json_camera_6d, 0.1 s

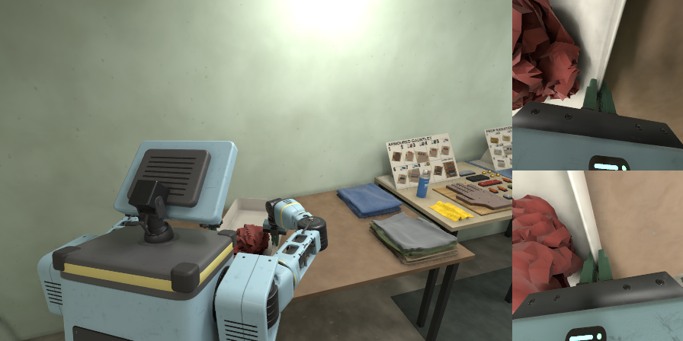R 94 355 1208, 3 91 41, 96 8 -25, 6. L -218 348 1298, 14 91 38, -95 3 30, 6. Base. Camera 906, -9 -91 -40
{"right": {"position": [0.094, 0.355, 1.208], "rotation": [0.261, -0.404, 0.877, 0.965, 0.077, -0.252], "gripper": 0.006}, "left": {"position": [-0.218, 0.348, 1.298], "rotation": [-0.261, 0.405, -0.876, -0.954, 0.028, 0.297], "gripper": 0.006}, "base": [0.000, 0.000, 0.000]}

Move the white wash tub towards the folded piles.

{"right": {"position": [0.093, 0.353, 1.207], "rotation": [0.262, -0.408, 0.875, 0.965, 0.100, -0.242], "gripper": 0.000}, "left": {"position": [-0.217, 0.346, 1.296], "rotation": [-0.264, 0.405, -0.876, -0.949, 0.053, 0.311], "gripper": 0.000}, "base": [0.001, -0.006, 0.004]}
